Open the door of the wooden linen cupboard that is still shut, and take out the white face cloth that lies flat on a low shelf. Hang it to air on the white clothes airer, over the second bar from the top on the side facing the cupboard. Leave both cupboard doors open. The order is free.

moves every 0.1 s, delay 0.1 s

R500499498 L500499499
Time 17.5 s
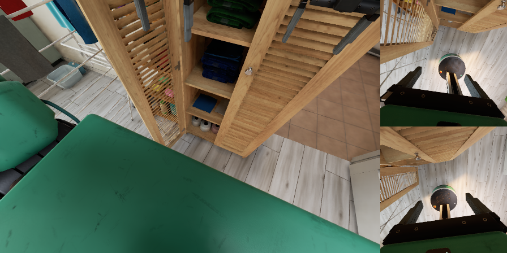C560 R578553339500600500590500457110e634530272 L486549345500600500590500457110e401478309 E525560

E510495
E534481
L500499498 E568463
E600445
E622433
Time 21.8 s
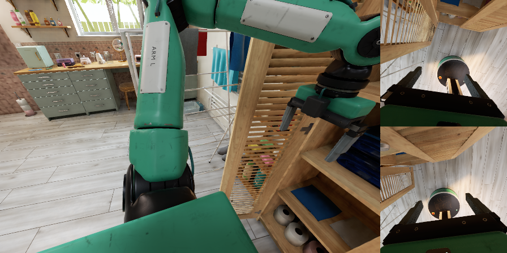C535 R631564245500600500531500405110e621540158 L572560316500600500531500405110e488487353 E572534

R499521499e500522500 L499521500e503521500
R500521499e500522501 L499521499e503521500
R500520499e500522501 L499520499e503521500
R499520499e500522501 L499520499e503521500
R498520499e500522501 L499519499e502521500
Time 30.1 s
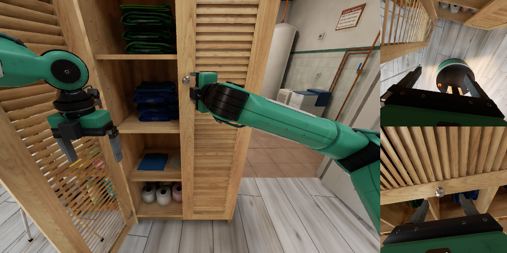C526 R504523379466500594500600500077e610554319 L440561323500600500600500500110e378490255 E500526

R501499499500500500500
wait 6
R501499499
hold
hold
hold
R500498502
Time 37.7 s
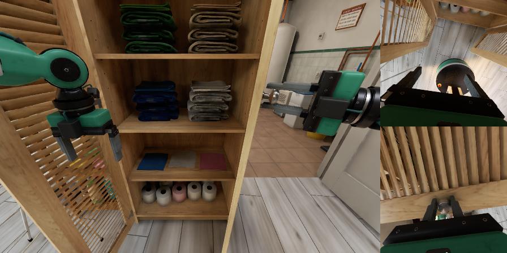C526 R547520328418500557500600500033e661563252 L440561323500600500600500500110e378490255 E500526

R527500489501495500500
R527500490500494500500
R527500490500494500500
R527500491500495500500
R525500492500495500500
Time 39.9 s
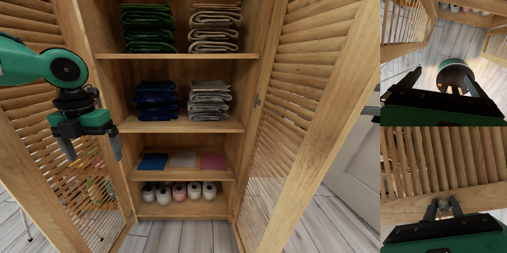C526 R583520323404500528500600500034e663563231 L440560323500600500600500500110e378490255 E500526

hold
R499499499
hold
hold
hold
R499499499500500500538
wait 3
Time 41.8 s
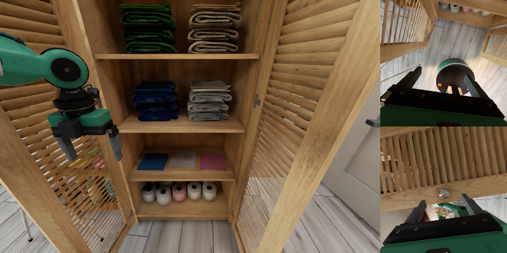C526 R601519316404501528501600501097e662561218 L440560323500600500600500500110e378490255 E500526

R519499485
R513499488
R508499491
R503499495
R500499498500500500505
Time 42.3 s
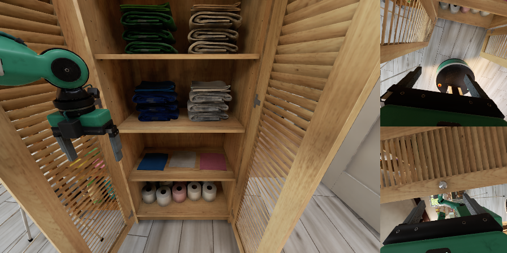C526 R609519310404501528501600501097e661561212 L440560323500600500600500500110e378490255 E500526

R499499499
R499499499500499500497
hold
hold
hold
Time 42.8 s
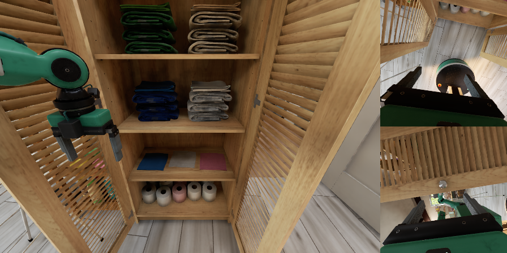C526 R609519310404501527501600501099e661561212 L440561323500600500600500500110e378490255 E500526

hold
hold
R498498499
hold
R498499499
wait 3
R499501499e500503501 L499502499
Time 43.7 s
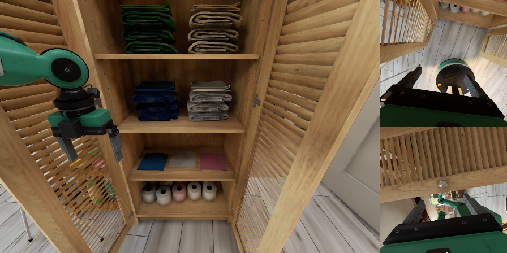C526 R609519310404501527501600501099e661561212 L440560323500600500600500500110e378490255 E500526

R499507499e500510501 L499508499e500508501
R499515499e500517501 L499516499e500515501
R499521499e500520499 L499522499e500520502
R499527499e499522497 L499528499e500523502
R499523499e500522499 L499524500e500522502
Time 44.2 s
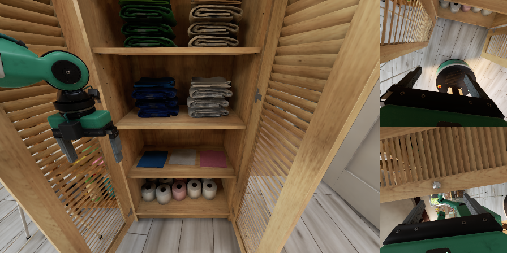C526 R609521310404501527501600501099e661561212 L439562323500600500600500500110e378490256 E500526

R499521499e500522500 L500521499e500521501
R498520499e500521501 L500520499e500521500
R499521499e500522500 L499521499e500521500
R499519499e500521501 L499520499e500521500
R499517499e500521502 L499518499e500521500
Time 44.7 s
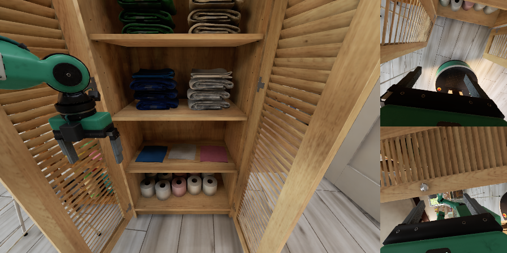C526 R609521310404501527501600501099e661561212 L440562323500600500600500500110e378490256 E500526

R499512499e501521504 L499513499e501520499
R499505499e501513504
hold
hold
hold
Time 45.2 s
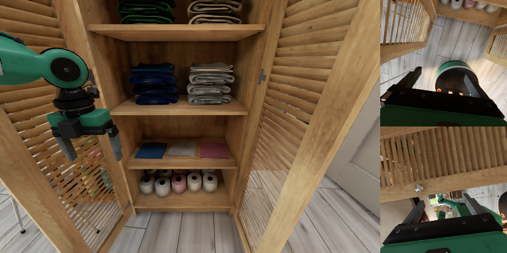C526 R609519310404501527501600501099e661561213 L440561323500600500600500500110e378490255 E500526

hold
hold
L498500500501500499500
L496501500503499498500
L493501500507498496500e491504484
L491501500510498493500e487506475
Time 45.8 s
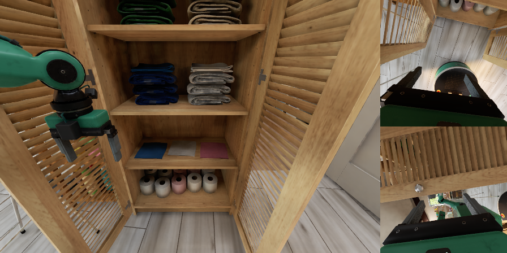C526 R609519310404501527501600501099e661561213 L438561324503600504600497501110e376491252 E500526

L490501500513498490500e482510469
L490502500515498488500e478515466
L493501500517499487500e476519463
L497500499518500485500e475524463
L501499497519501484500e474528464
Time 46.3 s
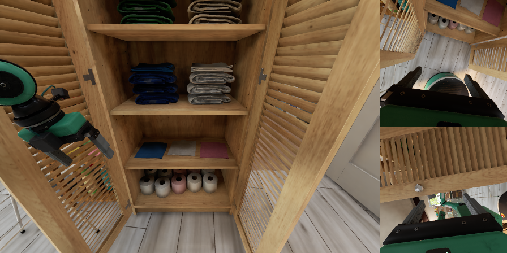C526 R609519310404501527501600501099e661561213 L435561324524592532597475499110e364499234 E500526

L506497495519502483500e475531468
L511495494518503483500e477532473
L514494493516504485500e481532478
L515493492514504486500e484529483
L514492492512504488500e487525488
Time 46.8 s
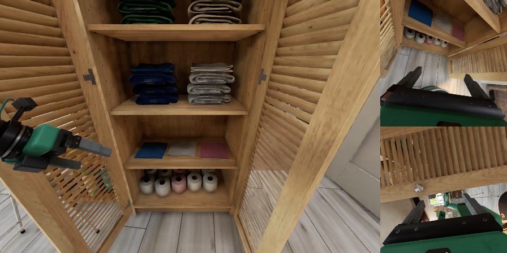C526 R609519310404501527501600501099e661561213 L441559321551567554585450482110e353516221 E500526

L512493493510503491500
L508496494506502494500
L504497497503501497500
hold
hold
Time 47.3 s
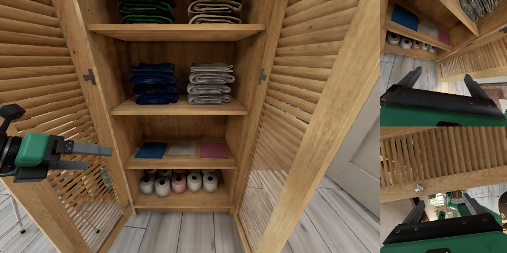C526 R609519310404501527501600501099e661561213 L444557319558556559579444474110e350522218 E500526

hold
hold
hold
L499499498
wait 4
L498501500
L495503500
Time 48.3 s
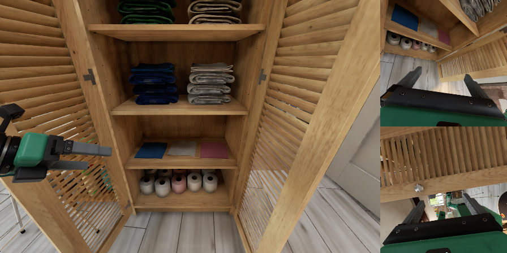C526 R609519310404501527501600501099e661561213 L444557319558556559579444474110e349522218 E500526

L492507501e493514503
L489511503499499501500e490521505
L486516504499498502500e488526507
L484521505499498502500e487532508
L484525507499498502500e486537511
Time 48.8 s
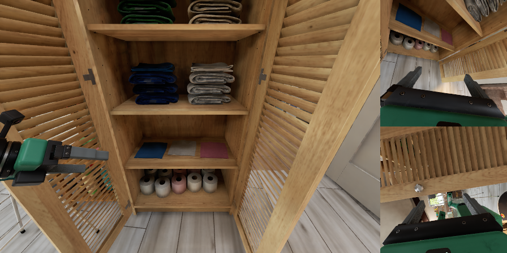C526 R609519310404501527501600501099e661561213 L440562320557558559580445476110e345531220 E500526

L486530509498498503500e487542516
L489532511498498504500e487546520
L492535512499498505500e490549525
L497537514499498505500e492550530
L503537515500499506500e497550536
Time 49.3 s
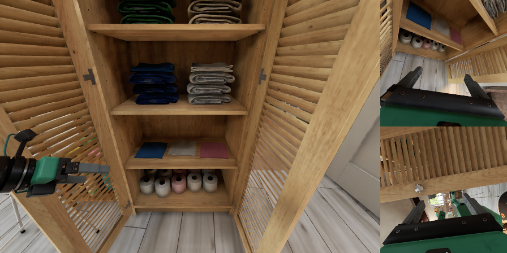C526 R609519310404501527501600501099e661561213 L433580327551562559584450480110e338559232 E500526

L509535516501499507500e500548541
L514533517501499507500e505545544
L519528517502499508500e509540547
L523525517504499508500e513536548
L525519515505500508500e516529546
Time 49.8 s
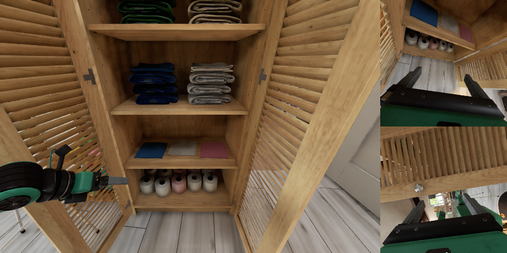C526 R609519310404501527501600501099e661561213 L440598336542567561590462480110e342582255 E500526

L526514514506500507500e518524544
L526510512506500506500e518519541
L525507510506500506500e518515538
L522503508506500505500e517510532
L518501506505500504500e515507526
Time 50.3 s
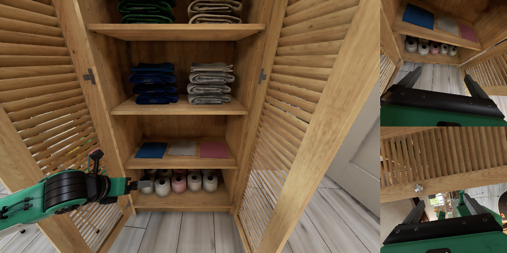C526 R609519310404501527501600501099e661561213 L454604343534565568594475477110e351591276 E500526

L514501504504500502500e512505520
Re500499500 L510499503503500501500e508503513
L505499501502500501500
hold
hold
